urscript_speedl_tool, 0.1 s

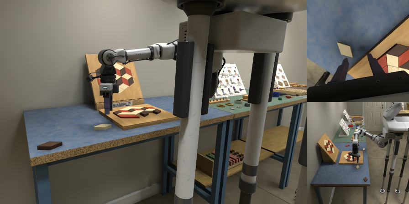R -190 227 851, 0 100 0, -1 0 100, 52. Base. Camera 300, 1 21 98, 100 -2 0

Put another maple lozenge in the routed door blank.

speedl(in_tool([0.046, -0.088, 0.078, -0.01, -0.02, 0.11]), a=5)
rq_move(134)
set_base([0.000, 0.000, 0.00])
